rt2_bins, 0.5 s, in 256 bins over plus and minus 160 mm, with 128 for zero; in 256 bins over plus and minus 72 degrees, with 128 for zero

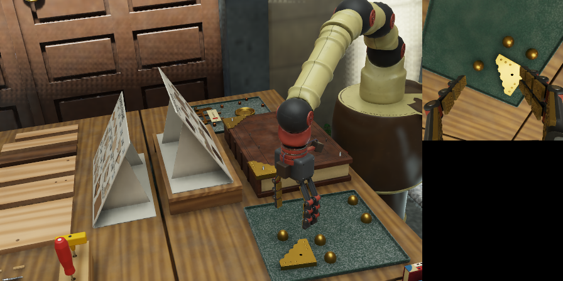R 700 414 976, 0 -1 -100, -22 98 -1, 98. Base. Camera 1263 1250 1720, -34 -82 -46, -91 42 -7

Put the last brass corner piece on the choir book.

0 138 170 101 127 128 149 66 128 128 128
